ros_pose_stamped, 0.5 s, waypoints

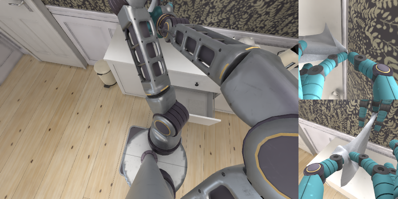R -173 738 1277, -43 79 -44, 88 48 0, 0, tips 0 -13 233, 37 124 232, 0 13 235, -37 124 232. L -177 1053 1317, 0 38 -93, -1 93 38, 0, tips 0 13 232, 37 -124 232, 0 -14 236, -37 -124 232. Camera -42 64 1739, -7 36 -93, 98 19 0
right_pose: {position: {x: -0.1728, y: 0.7381, z: 1.2768}, orientation: {x: -0.433, y: -0.729, z: -0.271, w: 0.456}}
right_gripper: {position: 0.0000}
right_thumb: {thumb_x: 0.0000, thumb_y: -0.0134, thumb_z: 0.2326}
right_index: {index_x: 0.0368, index_y: 0.1239, index_z: 0.2325}
right_middle: {middle_x: 0.0000, middle_y: 0.0131, middle_z: 0.2355}
right_ring: {ring_x: -0.0368, ring_y: 0.1242, ring_z: 0.2323}
left_pose: {position: {x: -0.1769, y: 1.0534, z: 1.3167}, orientation: {x: -0.006, y: 0.982, z: 0.191, w: 0.001}}
left_gripper: {position: 0.0000}
left_thumb: {thumb_x: 0.0000, thumb_y: 0.0128, thumb_z: 0.2321}
left_index: {index_x: 0.0368, index_y: -0.1240, index_z: 0.2319}
left_middle: {middle_x: 0.0000, middle_y: -0.0139, middle_z: 0.2363}
left_ring: {ring_x: -0.0368, ring_y: -0.1240, ring_z: 0.2319}

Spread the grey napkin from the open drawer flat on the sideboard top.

right_pose: {position: {x: -0.1733, y: 0.7379, z: 1.2769}, orientation: {x: -0.433, y: -0.729, z: -0.271, w: 0.456}}
right_thumb: {thumb_x: 0.0000, thumb_y: 0.0021, thumb_z: 0.2259}
right_index: {index_x: 0.0369, index_y: 0.1238, index_z: 0.2325}
right_middle: {middle_x: 0.0000, middle_y: -0.0105, middle_z: 0.2249}
right_ring: {ring_x: -0.0369, ring_y: 0.1238, ring_z: 0.2325}
left_pose: {position: {x: -0.1769, y: 1.0534, z: 1.3168}, orientation: {x: -0.008, y: 0.982, z: 0.190, w: 0.002}}
left_gripper: {position: 0.0002}
left_thumb: {thumb_x: 0.0000, thumb_y: 0.0001, thumb_z: 0.2269}
left_middle: {middle_x: 0.0000, middle_y: 0.0075, middle_z: 0.2270}
